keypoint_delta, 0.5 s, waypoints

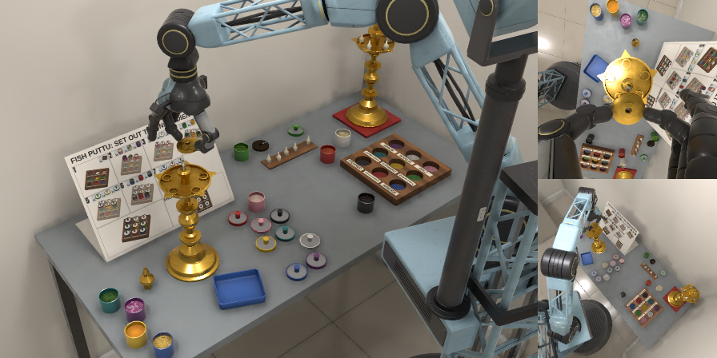R -183 904 1253, -1 100 -2, -77 1 63, 45, tips 0 -34 158, 30 94 176, 0 34 163, -30 101 174. Base. Camera 1284, 0 63 78, 100 0 0

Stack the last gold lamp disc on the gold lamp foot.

R491522483477500506500497488t500513493i500500500m500479490r500506496 B500500500
